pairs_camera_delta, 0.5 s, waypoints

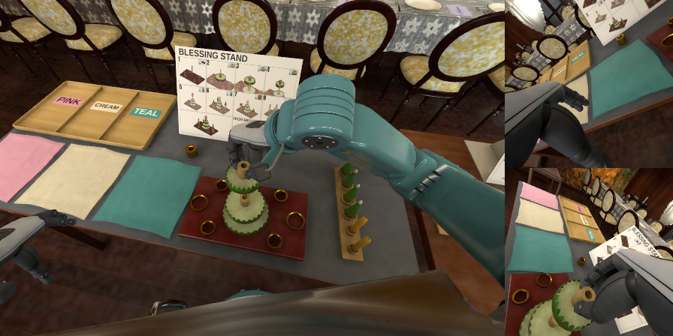R -18 0 435, -13 64 76, -59 -66 46, 16, tips 15 31 124, 22 62 125, 4 62 126. L -409 169 449, 0 57 82, 14 81 -57, 96, tips 15 12 123, 21 -106 124, 4 -106 125. Base. Head -8 55. Camera 609, 0 -57 -82

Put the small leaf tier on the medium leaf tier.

R: position x=+0 y=+4 z=+6 rotation rx=-0.1 ry=+0.0 rz=+0.1 grip=-15 thumb thumb_x=+3 thumb_y=+22 thumb_z=-7 index index_x=-1 index_y=-14 index_z=-6 middle middle_x=+1 middle_y=-8 middle_z=-3 | L: position x=+0 y=+0 z=+0 | base forward=+0 left=+0 turn_left=+0.0
